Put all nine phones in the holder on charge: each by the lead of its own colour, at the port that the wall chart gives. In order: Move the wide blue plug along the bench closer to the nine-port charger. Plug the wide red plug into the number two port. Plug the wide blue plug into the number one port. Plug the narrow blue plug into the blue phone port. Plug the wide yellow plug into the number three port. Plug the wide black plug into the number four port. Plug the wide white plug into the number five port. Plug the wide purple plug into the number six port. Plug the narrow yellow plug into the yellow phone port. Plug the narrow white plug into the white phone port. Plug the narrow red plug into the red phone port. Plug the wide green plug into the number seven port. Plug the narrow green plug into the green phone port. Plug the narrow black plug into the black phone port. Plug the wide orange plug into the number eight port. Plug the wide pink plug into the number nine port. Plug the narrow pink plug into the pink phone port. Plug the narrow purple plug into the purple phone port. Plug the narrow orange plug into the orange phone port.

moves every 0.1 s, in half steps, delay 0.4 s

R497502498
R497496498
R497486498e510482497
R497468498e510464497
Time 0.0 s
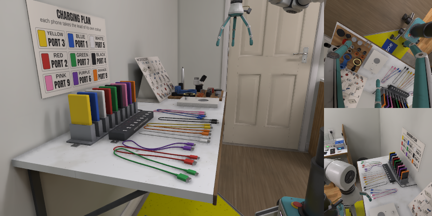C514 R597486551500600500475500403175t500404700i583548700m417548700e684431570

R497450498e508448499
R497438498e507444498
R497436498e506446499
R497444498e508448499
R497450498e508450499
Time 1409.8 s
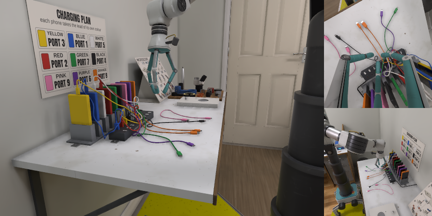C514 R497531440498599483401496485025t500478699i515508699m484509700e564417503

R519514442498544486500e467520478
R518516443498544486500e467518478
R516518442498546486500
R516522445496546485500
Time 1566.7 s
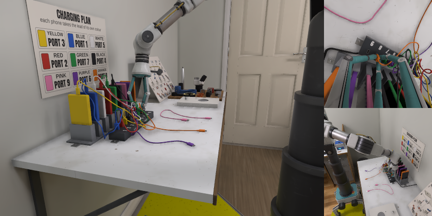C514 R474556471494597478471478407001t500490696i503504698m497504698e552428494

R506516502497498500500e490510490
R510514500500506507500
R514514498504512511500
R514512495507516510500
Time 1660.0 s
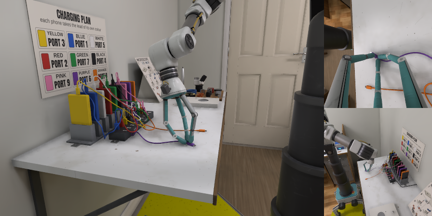C514 R519565407524594476435534568009t500482699i506503700m492504700e548445485

R521502488500486500500
R526502485500482500500i500500501m499500500
R528502486500480500500
R530502487500478500500i499500500
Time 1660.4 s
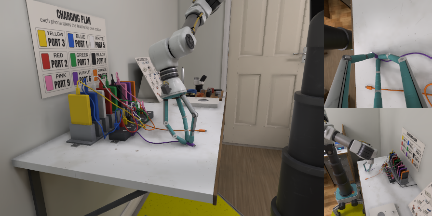C514 R519565406525594476434534567010t500482699i508504699m494504699e548445485

R532502491500478500500i499500500
R532502494500478500500
R532502497500480500500
R531502498500482500500i500501500
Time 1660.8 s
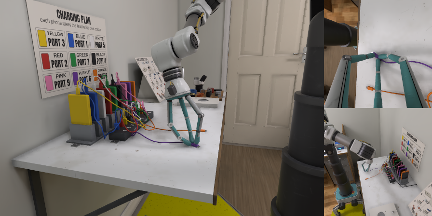C514 R524565404527594479427534559010t500482699i507504700m493504699e547446483

R533502500500482500500
R533502502500484500500i501501500
R533502502500484500500i501500500
R532502504500486500500e497494500
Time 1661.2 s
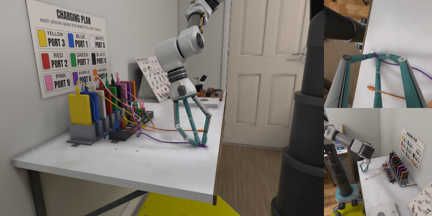C514 R530565403530594483419534548010t500482699i507505699m493504699e546446483

R530502503500488500500i501499501
R522502504500492500500i500498501
hold
R506502502i499499500
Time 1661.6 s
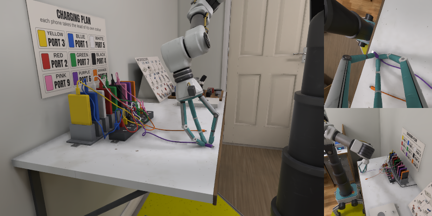C514 R534565403531594486416534541011t500482699i508505699m493504699e546446483

Ri498501499
Ri498502499
Ri499502499
Ri501501500
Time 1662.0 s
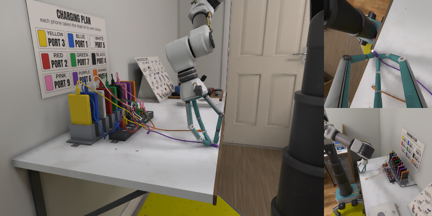C514 R537565404532594487414534538010t500482699i508503700m493504699e546446483

Ri501500500
R508502503
R514502505
R520502507499502502500
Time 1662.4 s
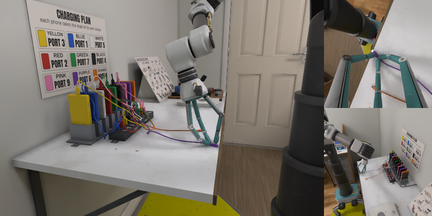C514 R537565404532594487414534538010t500482699i507505699m492504699e546446483

R521502508
R521502508i501499501
R522502507500498500500
R521502506500496500500i501498501
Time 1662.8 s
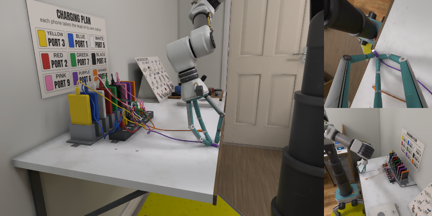C514 R538565404532594487414534539011t500482699i507505699m492504699e547446484

R519502504500494500500i500499500
R515502504i499499500
Ri498501499
Ri498502499
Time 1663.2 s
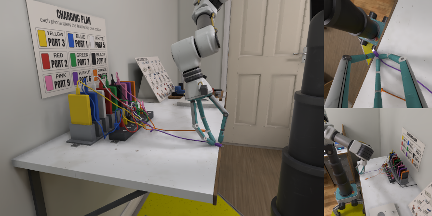C514 R542565405531594487414534538011t500482699i508503700m492504699e550446486

hold
hold
Ri501500500
Ri501499500
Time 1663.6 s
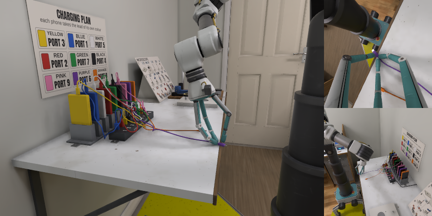C514 R543565406531594487413534537010t500482699i507505699m492504699e550446486

R503502500502508501500
R504502501504520505500
R504502501506530509500
R506502502506536515500
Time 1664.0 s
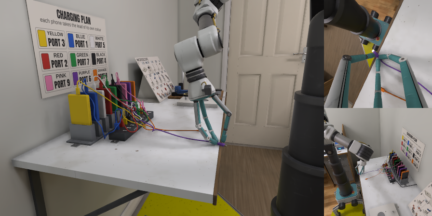C514 R543565406531594487413534537011t500482699i507505699m492504699e550446486

R503502500508526516500e526512512
R505502496510506517500
R502502494509484514500i500500501
R500502493506470509500t500501501
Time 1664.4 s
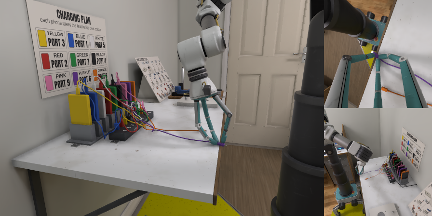C514 R543565405525596486418529550011t500482699i508504699m492504699e555448488

R498504493502462504500
R498504493499458502500t500501502m501500501e458486476
R498506493500456500500m502500501e464494475
R498506493500456500500m504500501e477506478
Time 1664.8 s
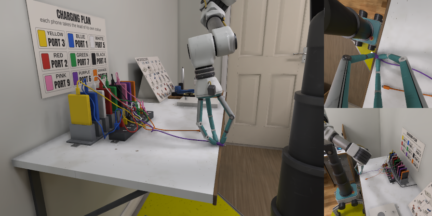C514 R543565405518598491415520548011t500482699i508504700m492504699e555449488

R499508494500464500500t500501499m505500499
Rt500500498m506500498
hold
Rm499500499
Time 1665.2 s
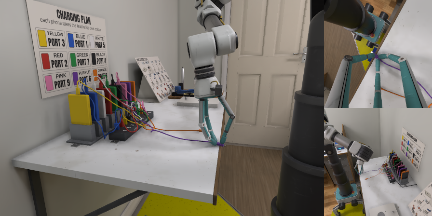C514 R542565403519598496405520523011t500483701i508504700m492504701e550448484

R503504502t500500501i500500499m497500499
Rt500500502m495500499
Rt500501502i506504499m494503500
hold
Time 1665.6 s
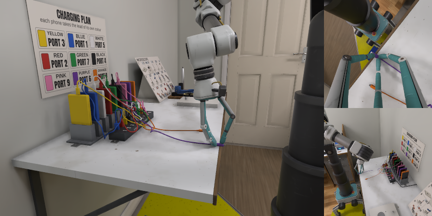C514 R542565403520598497404520517010t500482699i508504700m494504700e549449483

Rt500503500i505503501m499503501
Rt500504499i500500502
Rt500505497i499499501
Rt500503497
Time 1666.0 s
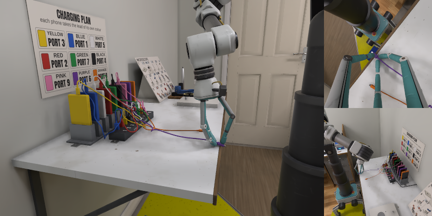C514 R542565403520598497404520517018t500481701i512507699m487507699e549449483

Ri498498500
Rt500498500i497499500
Rt500498501i496500500
Ri497501500
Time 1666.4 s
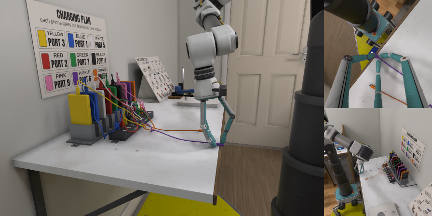C514 R542565403520598497404520517016t500485698i513506700m488508700e549449483

Rt500498502i499502500
Ri501503501m499501500
Ri503504501
Ri505505501
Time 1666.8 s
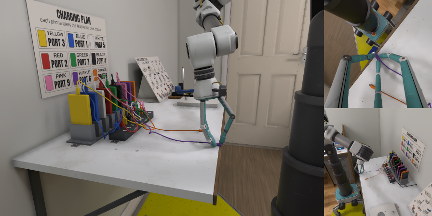C514 R542565403519598497403520517015t500483699i510505700m488508700e549449483

R502500501i503501500m500499500
R502492501t500500499i504500500m500499500
R500486503500504497500i504499501
R496486505498514493500i500499500
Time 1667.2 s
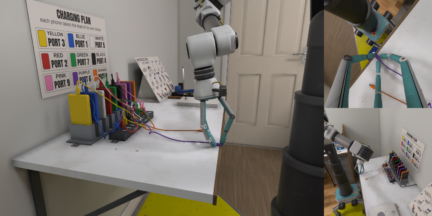C514 R542565403519598497403520517017t500483700i510507700m488508699e549449483

R491490508496524489500i499501500
R487494510495530486500m499500500
R486496512495534484500
R489498512493534482500i500500499
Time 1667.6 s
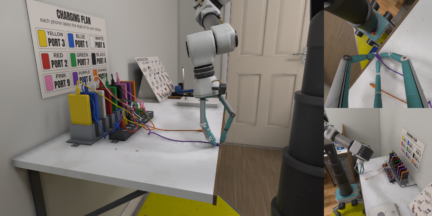C514 R542563403521598496404521520019t500483699i514506700m488507699e549448484

R490500510494528485500t500500501
R497500508497516490500
hold
R502502501500502500500
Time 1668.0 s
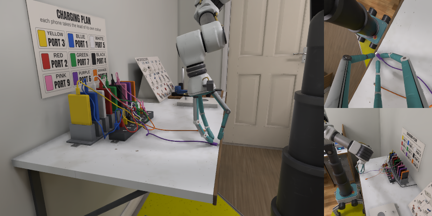C514 R540562405528595488412530536019t500483699i513507700m487507699e551447487

hold
R502502501
Rt500502500i497498500m504498500
hold
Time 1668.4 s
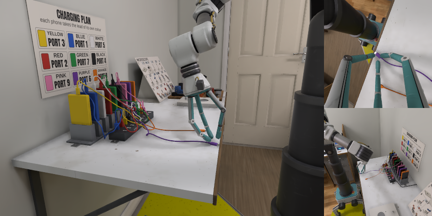C514 R539562405531594485416534542019t500483700i513507699m487507699e552446487

hold
hold
hold
hold
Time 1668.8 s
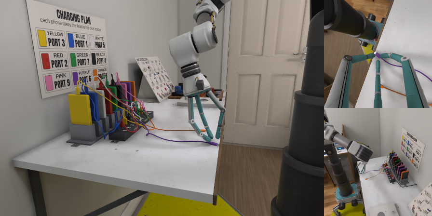C514 R539562405531594485416534542013t500484700i510506699m490506699e552446487

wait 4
R500508503500504500500
R496516505500510500500
R494520508500514500500
R493520510500514500500
R495514506500510500500
R499508504500506500500
R502504501
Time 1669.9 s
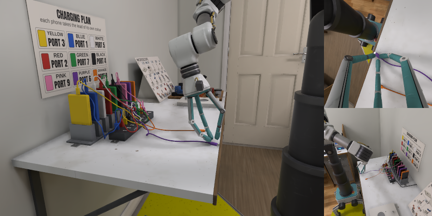C514 R538564406530594483418534546012t500484700i510505699m491505699e553447488

hold
hold
Ri498499500m502499500
hold
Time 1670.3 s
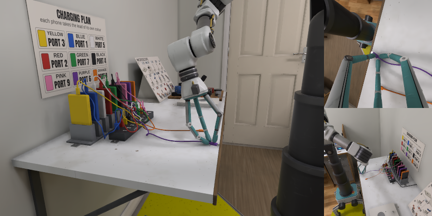C514 R537565406530594482421535550012t500484700i510505699m491505699e554448488

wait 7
R506502499
R508502499
R512502504500498500500
R513502512500494500500
R514502518500490500500
R513500520500488500500
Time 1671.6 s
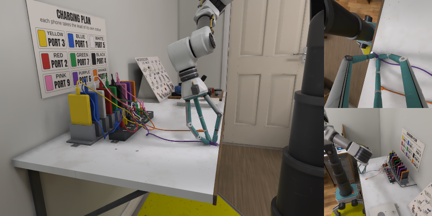C514 R537565406530594482420535550009t500484700i508504699m492504699e554448488

R513500520500484500500
R514502518500482500500
R516502515500482500500
R520502510500486500500
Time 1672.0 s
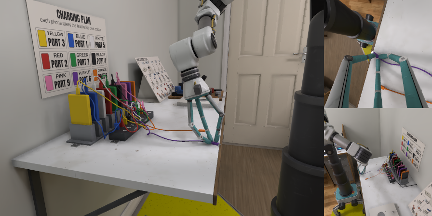C514 R540565408530594484418535546009t500484700i508504699m493504699e555447489

R522502504i499500501
R523502500
R518502499
Ri499499500
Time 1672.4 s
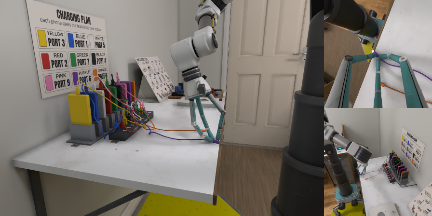C514 R542565411532594487414535538009t500484700i508504699m493504699e555447489

Ri500499499
hold
hold
hold
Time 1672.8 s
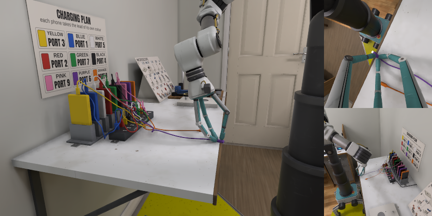C514 R545565411532594487414535537009t500484700i507504700m493504699e556447490

hold
R504502501503500510500i500501500
R507502498507500518500e508502503
R511502498509500524500
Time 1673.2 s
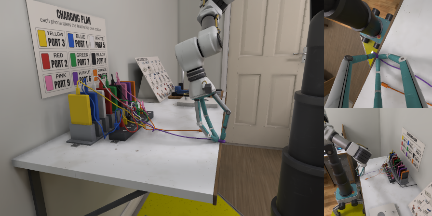C514 R545565411532594487414535537009t500484700i507504699m493504699e556447490

R510500497509500524500i500500501
R507502498507500518500i501499501
Rt500501499
hold
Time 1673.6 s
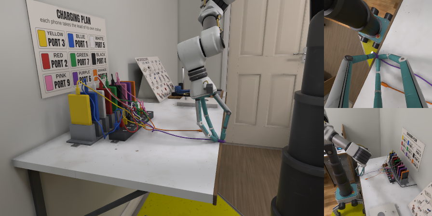C514 R545565411525596490411527538009t500484700i507505699m492504699e558447491

Rt500502499
Rt500502500i499499499
Rt500502501i498498499
Ri498498498
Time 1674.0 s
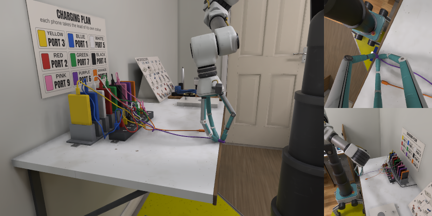C514 R545565411518598493410519538010t500484699i508504700m492504699e560449491

Rt500502502i497499498m501501501
Rt500501501
Rt500501500
Rt500501498i505504499m496504500
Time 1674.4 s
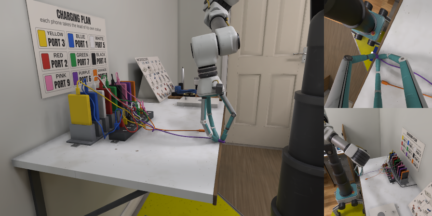C514 R545565411518598493410519538009t500485700i508504700m492504699e560449491

Rt500500498i505503499m495504500
Rt500499498i506503499m494503499
Ri504502501
Ri501501501m496500501
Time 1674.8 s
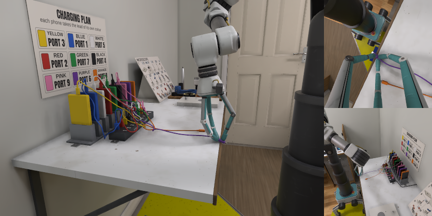C514 R545565411518598493410519538010t500485700i508504698m491506701e560449491

Rt500501501i500500501m498499502
Rt500502502m501498502
Rt500504502m502497502
R503504502m504497501
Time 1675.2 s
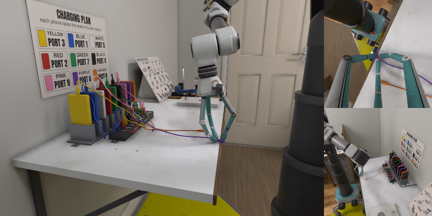C514 R545565411518598493410519538019t500484698i514508698m486508699e560449491

Rt500505500m504499500
Rt500505498m502501498
Rt500504497m499502498
Rt500501497m497502499
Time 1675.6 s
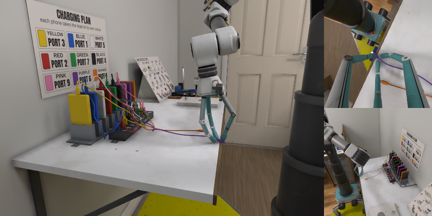C514 R545565411518598493409519538016t500484701i513507698m488505702e560449491

Rt500499498
Rt500496500
Rt500496502
Rt500497503m499500501
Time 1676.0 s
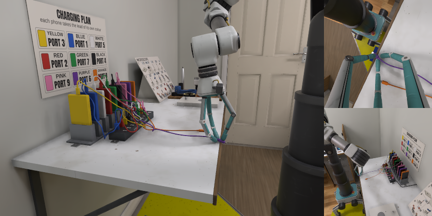C514 R545565411518598493410519538014t500487699i513507698m490506700e560449491

Rt500500502m499500502
Rt500503501m498500502
Rt500505500
Rt500507499
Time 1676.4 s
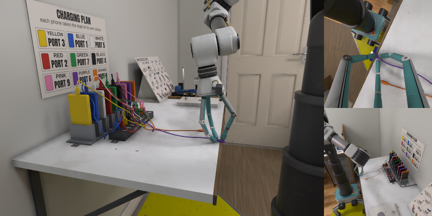C514 R545565411518598493410519538018t500483699i513507698m488507700e560449491

R504504501502498507500t500507497m498500500
R508506499505496514500t500505497m498500499
R511506498507496518500t500503497m499500499
R511506498508496519500t500501498m501500499
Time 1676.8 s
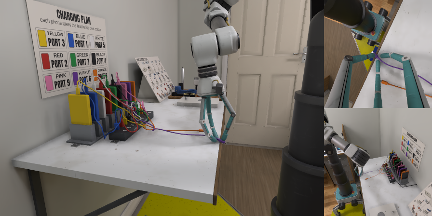C514 R545565411518598493409519538017t500484701i513507698m488507701e560449491

R511506498507494520500t500498500
R511506498507494520500t500495503
R511504498507494520500t500499502m501500500e534534498
R511504498509494522500t500501502e538538496
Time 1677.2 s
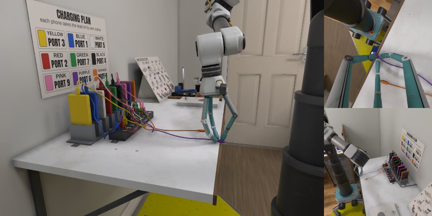C514 R546565410511599496408512537016t500488698i513507698m486507700e562451491

R511504498508494523500t500502502e536536495
R510504497508494526500t500502501e535534494
R510506497508494526500t500503500e543538492
R508506499508494526500t500505497e544538491
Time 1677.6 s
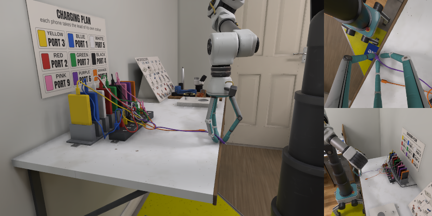C514 R546565410500600500406500534017t500484700i513507698m487507700e567456491

R507506500508496523500t500503497
R507506500508498523500t500501497
R504506501506500519500t500501498
Rt500502499
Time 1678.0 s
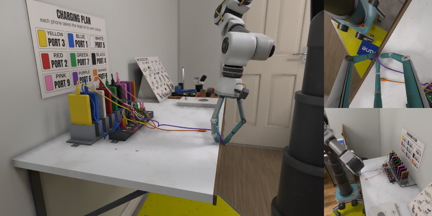C514 R547565409486599505406485530018t500484701i513507698m488507700e574463490

Rt500502501
Rt500504502
hold
Rt500505501
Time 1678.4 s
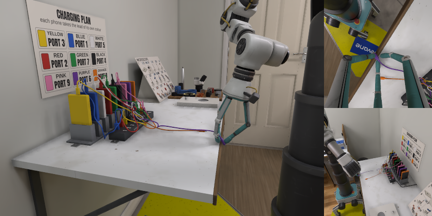C514 R548566409475596508408473528017t500484698i513507698m488507700e578466488

Rt500506499
Rt500507498
Rt500506497
Rt500504497
